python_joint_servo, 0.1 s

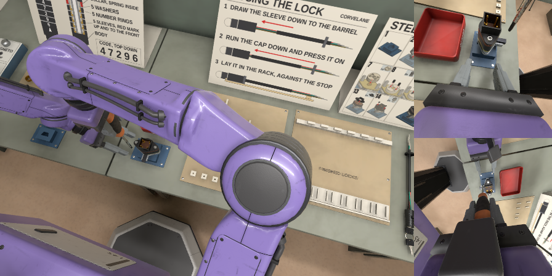R joints 127 8 79 97 -24 -98 17, 372 69 253, 0 0 -100, 99 10 0, 30. L joints 128 41 14 124 42 -24 45, 392 112 34, 6 -76 -64, -100 -8 0, 50. Torso joints 708. Base. Camera 218 -217 787, 34 13 -93, 34 -94 0
right.servo_j([2.217, 0.139, 1.373, 1.696, -0.418, -1.713, 0.295])
right.gripper.move(0.030)
left.servo_j([2.240, 0.714, 0.240, 2.167, 0.729, -0.426, 0.782])
left.gripper.move(0.050)
torso.move(0.708)
base.move(0.000, 0.000, 0.000)

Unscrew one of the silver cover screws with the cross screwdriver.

right.servo_j([2.356, 0.111, 1.262, 1.708, -0.323, -1.596, 0.715])
right.gripper.move(0.000)
left.servo_j([2.241, 0.715, 0.240, 2.168, 0.729, -0.425, 0.781])
